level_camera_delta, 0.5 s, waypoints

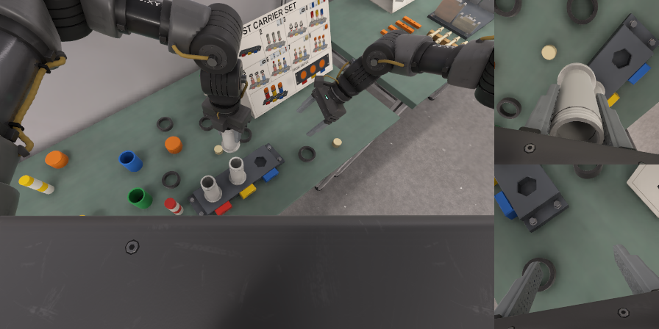R 193 618 439, -53 83 -13, -24 0 97, 85. L -49 539 339, 0 100 0, 88 0 -47, 41. Base. Camera 713, 0 91 41, 100 0 0

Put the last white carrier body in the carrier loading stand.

R500500500 L591527487501499499460 B500500500
